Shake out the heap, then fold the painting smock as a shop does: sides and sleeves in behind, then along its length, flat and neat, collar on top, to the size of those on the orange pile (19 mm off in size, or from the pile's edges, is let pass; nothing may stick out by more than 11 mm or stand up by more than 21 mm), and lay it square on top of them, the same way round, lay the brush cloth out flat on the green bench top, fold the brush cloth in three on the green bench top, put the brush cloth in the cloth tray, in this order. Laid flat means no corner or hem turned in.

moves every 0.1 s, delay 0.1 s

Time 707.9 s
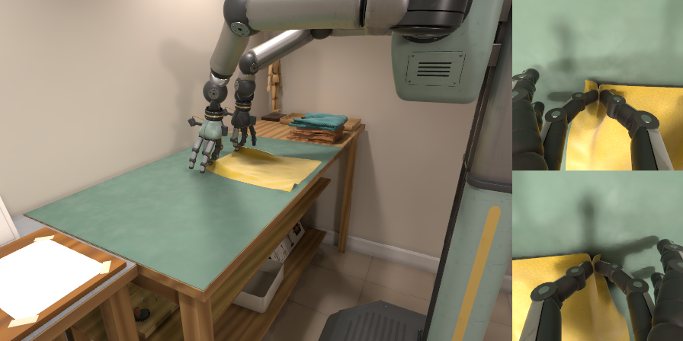C521 R482588544487599507548500588000t500487644i523578645m500503646r477578645e557480546 L461588503487599507548500587000t500511646i523423646m500495647r477422645e497481438

R495500504500500502500 L496499503501500501500
R495500503 L496499503
R495499503501500501500 L495499504500500501500
R495498503 L495499504501500501500
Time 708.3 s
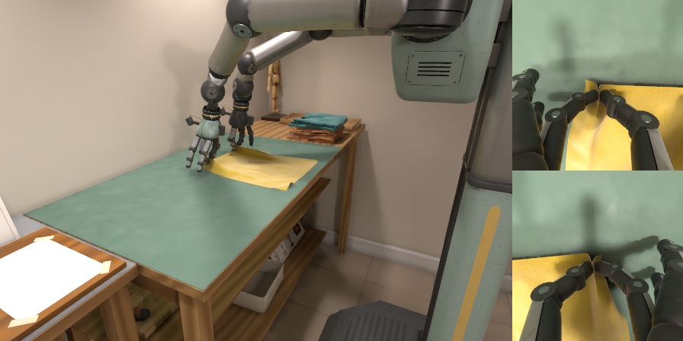C521 R480589546486599507548501588000t500487644i523578645m500503646r477578645e557481545 L458588505486599508548500587000t500511646i523423646m500495647r477422645e498482440

R495498503501500501500 L495499503501500501500
R496499503 L495499502e506511507
R498499502 L498499501500500501500
hold
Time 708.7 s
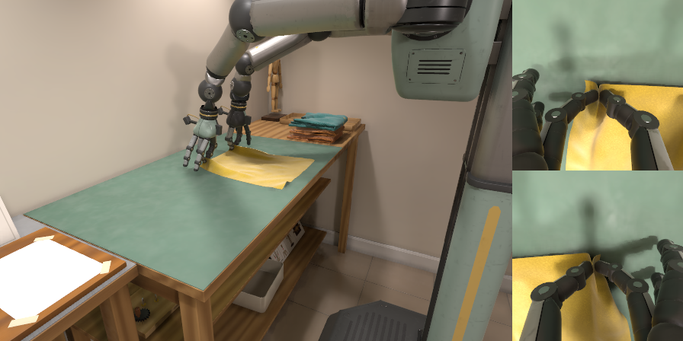C521 R477588547485598508548500588000t500487644i523578645m500503646r477578645e555482543 L455588507485599508548500588000t500510646i523423646m500495647r477422645e500484442

hold
hold
L501498499
hold
hold
R502499499
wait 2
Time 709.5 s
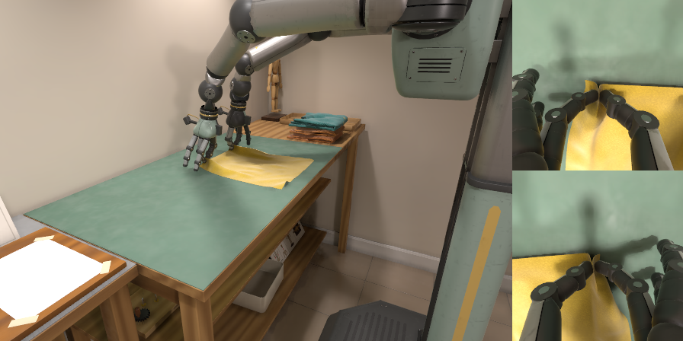C521 R477589547485598508548500588000t500487644i523578645m500503646r477578645e555482543 L455588507485598508548500587000t500510646i523423646m500495647r477422645e500484442

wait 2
R501501499 L500501498
R500503499500500499500e496511491 L499503498499500499500
R499504499500500498500 L499504498498500499500
R499504500500500498500 L499504499498500499500
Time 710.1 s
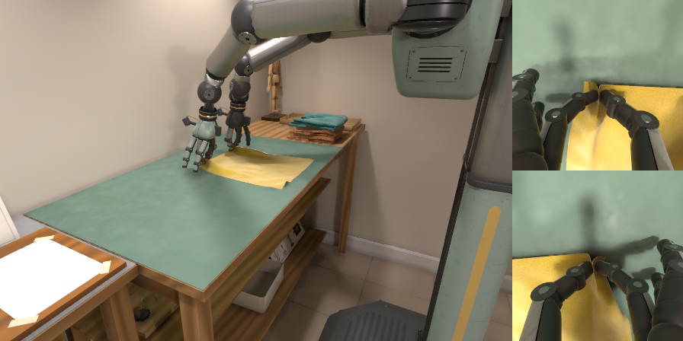C521 R477590547486599508548500588000t500487644i523578645m500503646r477578645e555483542 L455589507486599507548501587000t500510646i523423646m500495647r477422645e500485443

R499504500500500498500e493516485 L499504498
R499504499500500498500 L499503498499500499500
R499504499500500498500 L499504498498499499500
R499504499 L500503498
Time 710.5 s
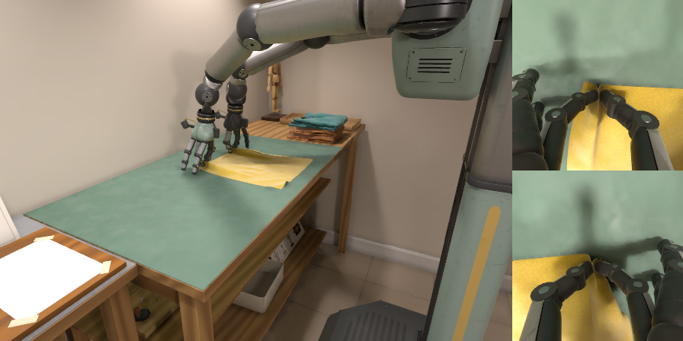C521 R475592547489599508548498588000t500487644i523578645m500503646r477578645e552488537 L453591507487599505548502588000t500510646i523423646m500495647r477422645e503488447

R501503499500500499500 L501502498499500500500t500481491m500525486
Lt500478489i500499499m500529482
Lt500476487m500533479
Lt500473485m500536475
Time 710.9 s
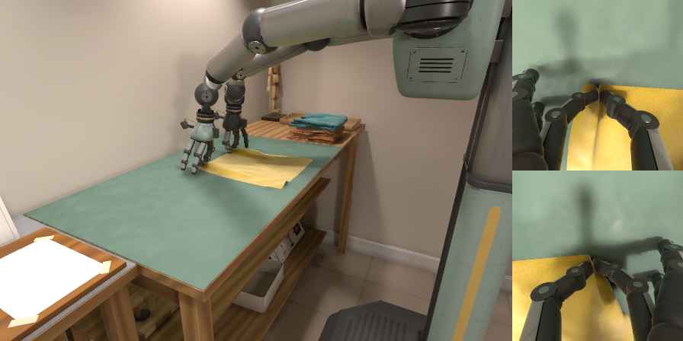C521 R475592547490599508548498588000t500487644i523578645m500503646r477578645e551490533 L453591507488599504548503588000t500510646i523423645m500495647r477422645e506490450

Rt500528484m500461469 L501503497t500472484m500537473r500499499
R503502501t500518490i500506497m500474480r500506497 L500503496t500483490i500493497m500525483r500493496
R504502502t500499498i500514492m500502496r500514492 L500503495500500499500t500504497i500486492m500498496r500486492
R504502503500500500500t500484500i500523485m500523500r500519489 L499503494t500519499i500482489m500479499r500482490
R504501504t500481501m500527501r500515490 L499502493500500500500t500521500m500475500r500484489
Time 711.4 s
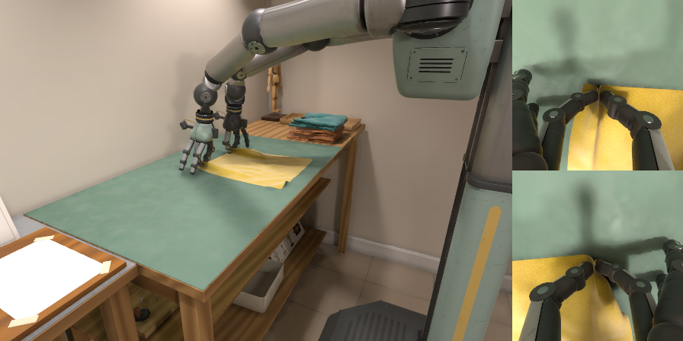C521 R475592547490599507548498588001t500486643i523586641m500504644r477586641e551490533 L453592507489599504548502588000t500512644i523414641m500494645r477413641e506491449

R505500504500500501500t500480502i500512491m500525502r500511492 L500500494t500519501i500489492m500476502r500487490
R505501502499500501500t500483502m500511501r500508494 L501500495501500500500t500516501i500492494m500489501
R505501502t500486501i500502498 L501501495t500512500i500494495m500497500
R504501502 L500501495t500509500
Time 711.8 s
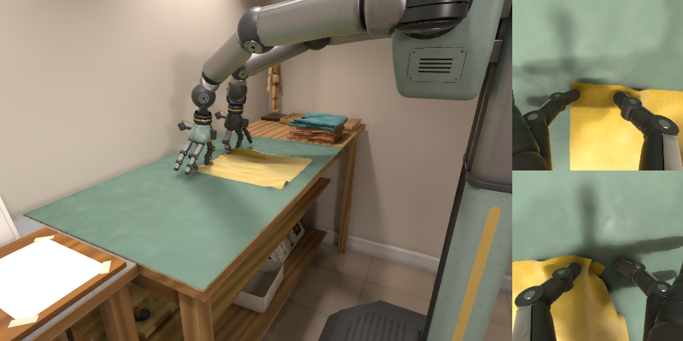C521 R476592550489599506548500588043t500469644i523602630m500529646r477601630e553489537 L452592505488599505548501588043t500531645i523399631m500470646r477398630e504490447

R504502502t500495501m500499500 L500500495t500507500m500501500
R504502502499500500500t500507500i500498501m500493499r500499501 L500500495501500499500t500498500i500500501m500504499r500501500
Rt500516498i500494505m500484496r500496504 L500500496t500489499i500504503m500513497r500505504
Rt500522495i500494505m500475491r500493506 L501500498500500500500t500481496i500506505m500522493r500506505
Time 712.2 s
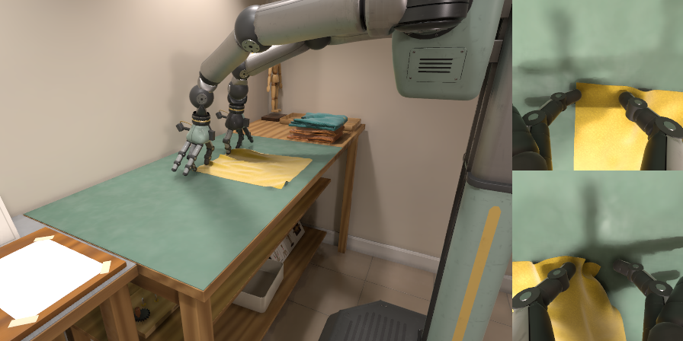C521 R477592551489599505548501587043t500465645i523601630m500525646r477602629e553489538 L451592503489599506548500588044t500535644i523397629m500473646r477398630e502489445

Rt500502500i500503498m500507501r500501499 Lt500479495i500508507m500524492r500506505
R503501501501500500500t500495502m500515504 Lt500486497i500506504m500513496r500506505
Rt500490503 Lt500509503i500491493m500481506r500495496
Rt500490503i500501499 Li500491493r500493494
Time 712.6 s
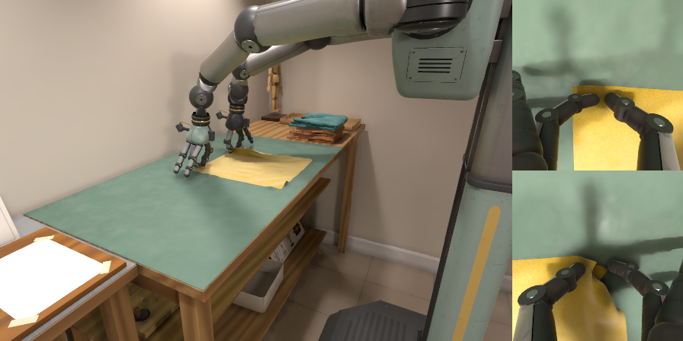C521 R477593551489599505548501588031t500474643i523602629m500523645r477602630e554489539 L451592503489599506548500588004t500516641i523408638m500495639r477405635e502490445

R502501499t500492502m500506501
Rt500493502m500505501 Lt500508502i500497497
Rm500505501 Lt500506501i500498498m500495501
Rt500495501 Lt500505501
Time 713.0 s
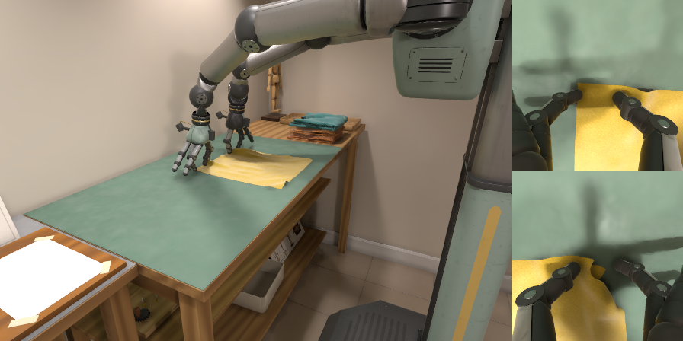C521 R477592551489599505548501588043t500469645i523602629m500529646r477603629e554488539 L451592503489599506548500588037t500528645i523399630m500473646r477398629e502489445

Lt500505501m500496501
Lt500505501m500495501
Lt500506501
Rm500501500 Lm500494501
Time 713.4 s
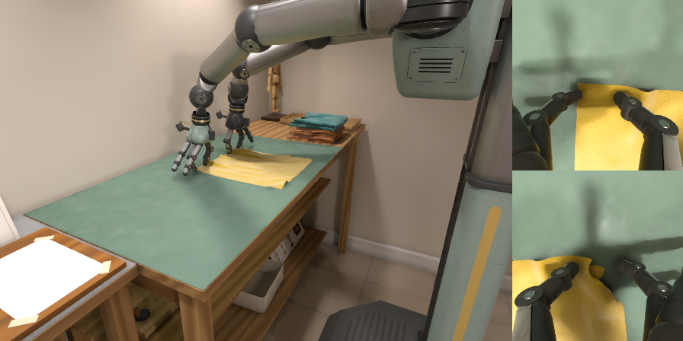C521 R477592551489599505548501588045t500467645i523602629m500530647r477603629e554488539 L451592503489599506548500588038t500529645i523398629m500473646r477398629e502489445

R502499499t500498500
R502495498t500499500 Lm500495501
R501491498m500499500 Lt500503500
R501490497t500503500
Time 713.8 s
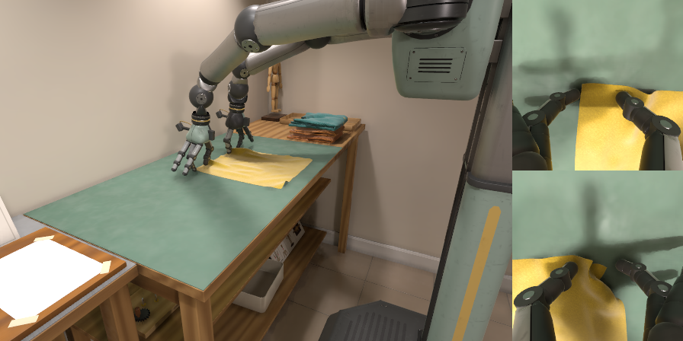C521 R477591550489599506548500588047t500466646i523602629m500531647r477603629e554488539 L451592503489599506548500588045t500532645i523398629m500470647r477398629e502489445

R501494495498500501500 Lt500498500m500502500r500500501
R501497492496500502500t500503499m500499500 Lt500493499i500504503m500509498r500502502
R501498491496500502500 Lt500489498i500506505m500514497r500506505
R501498492496500503500 Lt500489497i500506505m500514496r500506505
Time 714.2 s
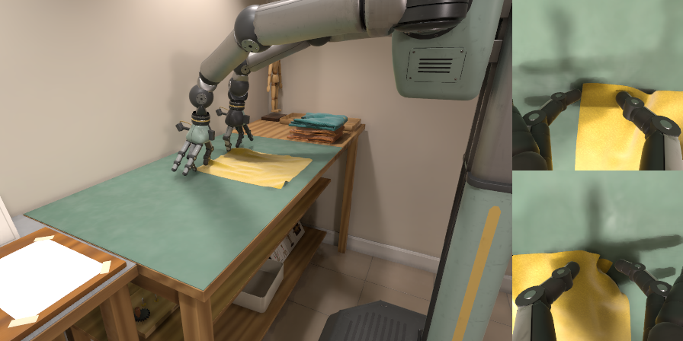C521 R476589548487599502548504587044t500468645i523602629m500530647r477603629e555486541 L451592503489599506548500588039t500531645i523399631m500474646r477398630e502489445

R500497490495500503500 Lt500495500i500506505m500503500r500506505
R501497491495500502500 Lt500501501i500506505m500494502r500506505
R501498494 Lt500502502i500504503m500494503
R501499497499500501500 Lt500501501i500499499r500500499
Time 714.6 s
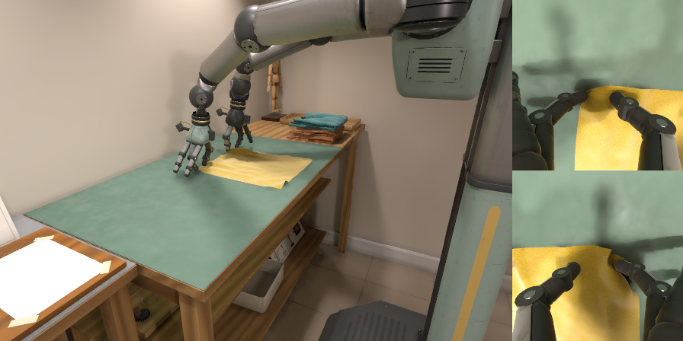C521 R476588544484599496548512587043t500469645i523602629m500529647r477603629e557485545 L451592503489599506548500588028t500525644i523406636m500479645r477405636e502489444

R501499499 Li500496496r500496497
L502500498i500494495r500494496
Li500495496r500495496
hold
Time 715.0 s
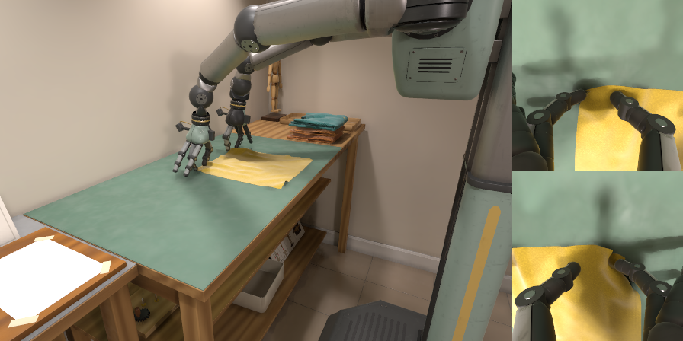C521 R476588544483598495548512587043t500469645i523602629m500529647r477603629e557485546 L451592503489599506548500588029t500525644i523404634m500478646r477402633e502489444

R501500499 L502499498499500501500t500502500i500497498m500497500r500498498
R501502499 L502499497497500502500t500506501i500497498m500493501r500495496
R502503499 L502499497496500502500t500509500i500497498m500490500r500494495
R502503499 L501499497496500502500t500509500r500494494
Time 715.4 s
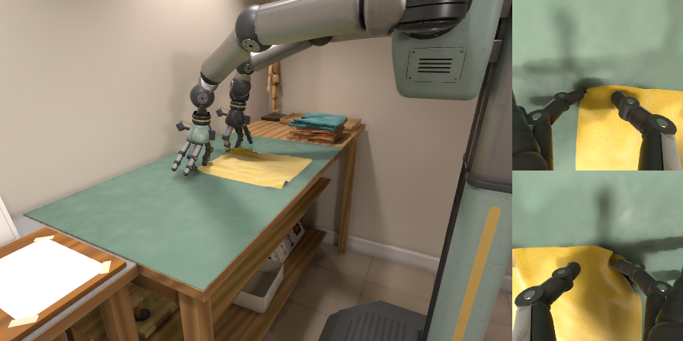C521 R476589544483598495548512587043t500469645i523602629m500529647r477603629e557486546 L451592503488599504548502588033t500526644i523399631m500475646r477403634e502489445

R501503499 L501499497496500502500t500509501r500497497
R500503498 L502499497496500502500t500508501r500498498
R501503498 L501499497496500502500t500507501i500499499m500499500r500496496
R501503498 L501500497496500502500r500496496
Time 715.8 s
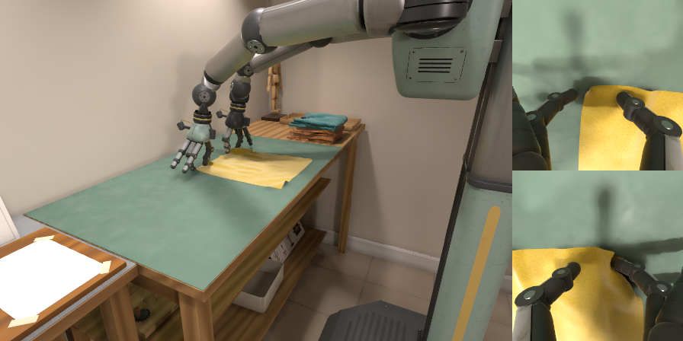C521 R476591544483598495548512587043t500469645i523602629m500529647r477603629e557487545 L450591502485599498548509587048t500533645i523398630m500468646r477400632e506490449

R500503499 L502500497496500503500t500506500
R500503499 L502500496496500503500
hold
Lt500503501
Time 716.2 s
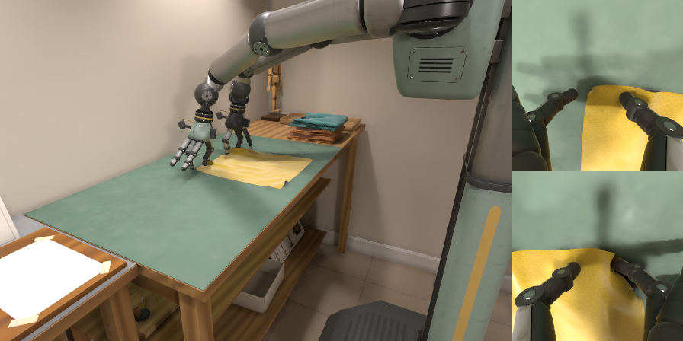C521 R475592544483598496548512587041t500469645i523602629m500528646r477603629e556488544 L450591502482598493548515587051t500537644i523399630m500468646r477400631e509492453

R501502499 Lt500502501
R501502501 L502501498t500501501
R502502503m500502501
R502502503m500503502 Lt500501501
R502502504 Lt500501501
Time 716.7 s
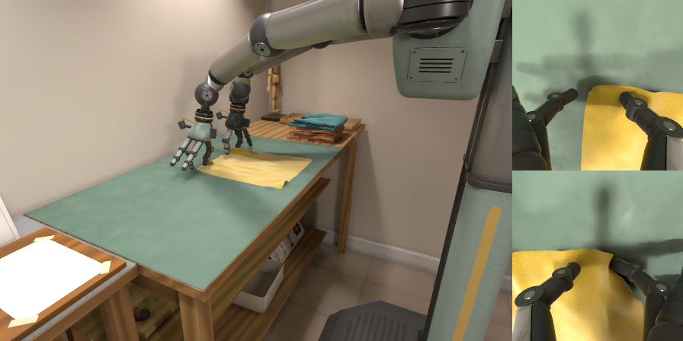C521 R476592545483599496548512587039t500469645i523602629m500526645r477603629e556488544 L450591502482598493548515586051t500536645i523399630m500468646r477400631e510492454

R502502504m500506502 Lt500500501
R502502504m500507502
R502501504m500509502
R502502504
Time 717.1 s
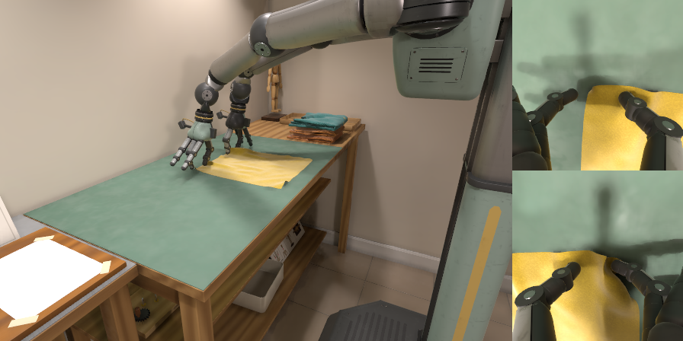C521 R476592546483598495548512587038t500469645i523602629m500524646r477603629e557488544 L450591502482598493548515586051t500536645i523399630m500468646r477400631e510492454

R502502504m500510502
R502502504m500510502 Lt500500501
R502502504m500511503
R503502504 Lt500499500
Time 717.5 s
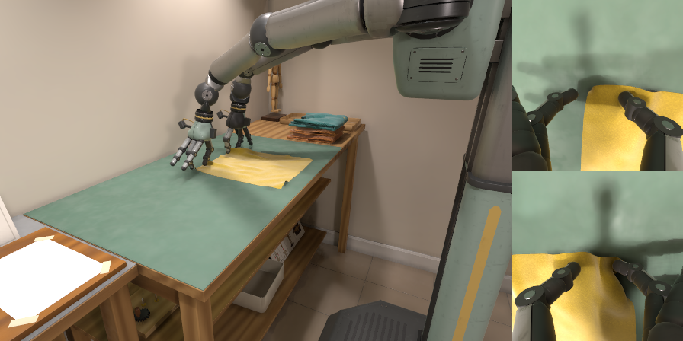C521 R476592548483598496548512587040t500469645i523602629m500527646r477603629e557488545 L450590502482598493548515586050t500536645i523399630m500468646r477400631e510492454

R503502504m500510503
R503503504
R503503504
R503503504
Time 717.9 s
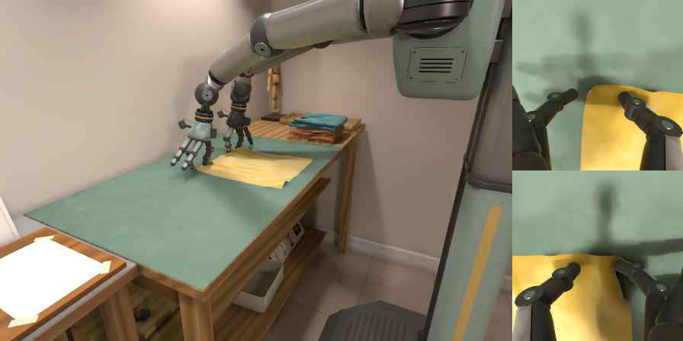C521 R476591549483598496548512587042t500469645i523602629m500528647r477603629e557488545 L450591502482598493548515586050t500535645i523399630m500468646r477400631e510493454

R502504504m500510502
R502504504
R503503504
R503503505 Lt500499499
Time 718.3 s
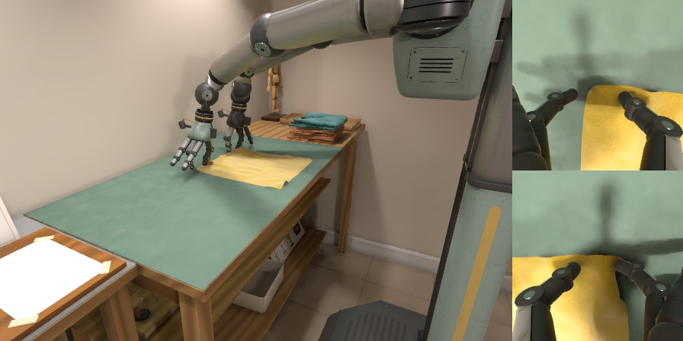C521 R476591551483598496548512587042t500469645i523602629m500528647r477603629e557488545 L450591502482598493548515586050t500535645i523399630m500468646r477400631e510493454

R503503505
hold
Lt500499500
hold
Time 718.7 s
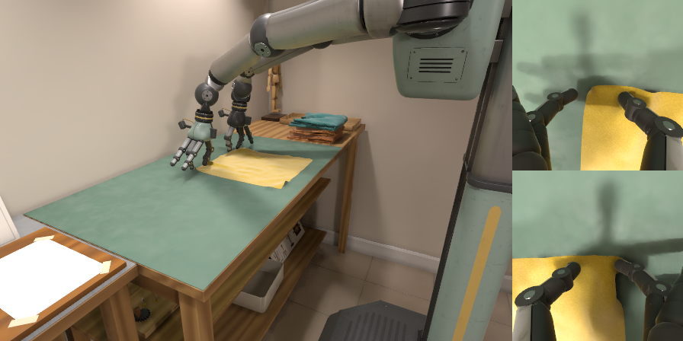C521 R477591553483598496548512587042t500469645i523602629m500529647r477603629e557488546 L450591502482598493548515586050t500535644i523399630m500468646r477400631e510493454

Rm500510501
hold
L502498496500500500500
L502495496501500499500t500499501
R502503500 L502492497502499499500
Rm500508502 L502490499502500499500t500500501
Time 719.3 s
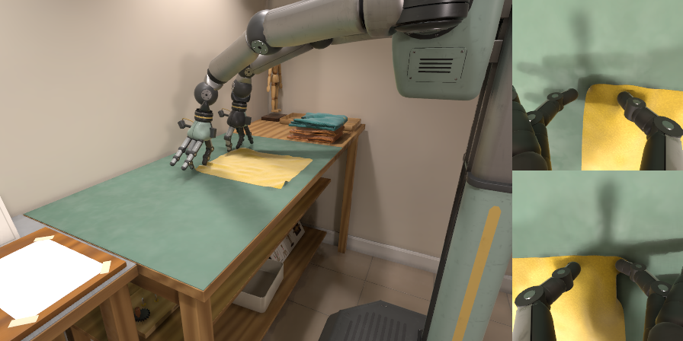C521 R476591553483599496548512587043t500469645i523602629m500530646r477603629e557488546 L450590501483598494548514587049t500534645i523399630m500468646r477400631e508491453

L502490499502500499500t500501500
Rm500507502 L503491500502500499500
R502503501 L505493502504500498500
R501503501m500507502 L508495506506500496500
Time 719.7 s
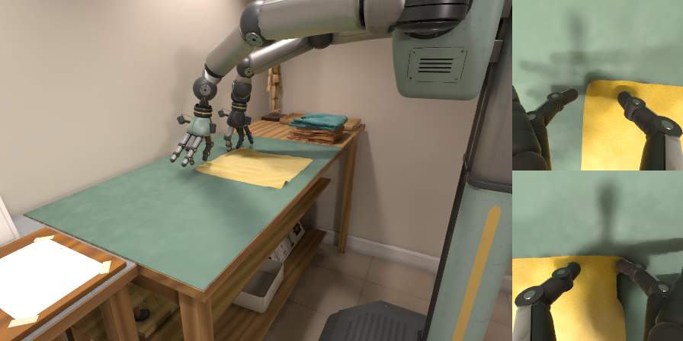C521 R476591553483599496548512587044t500469645i523602629m500530646r477603629e557488546 L451586502484599497548510587049t500535645i523399630m500468646r477400631e505486449

R500503501 L508497508507500496500
R500502502m500506502 L508498509507500496500
R500502502 L508498508508500496500
R500503502m500505502 L508497508508500496500
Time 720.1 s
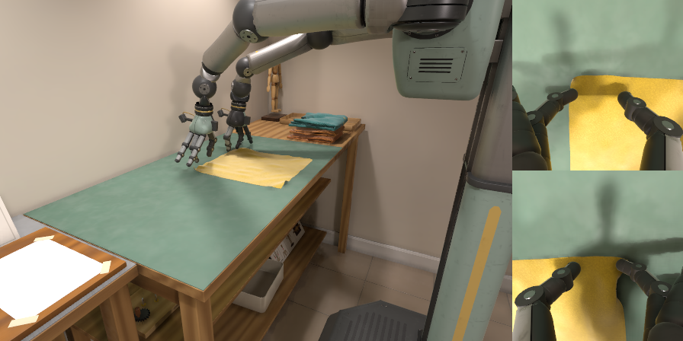C521 R476591554483599496548512587044t500469645i523602629m500531647r477603629e557489544 L454585506490599508548498588050t500535645i523399630m500468646r477400631e501484444

L505500504
Rm500504502 L502504501
L501507500
L501506500
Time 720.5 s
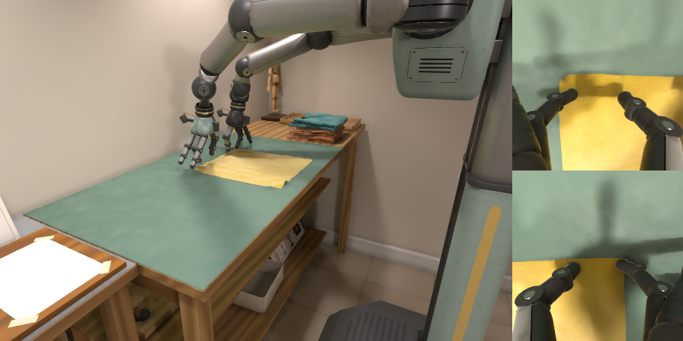C521 R475591554483599496548512587044t500469645i523602629m500531647r477603629e556489544 L455586508493599513548492587050t500535645i523399630m500468646r477400631e499484441

R502503499m500503501 L500503499
hold
L501500499
hold
hold
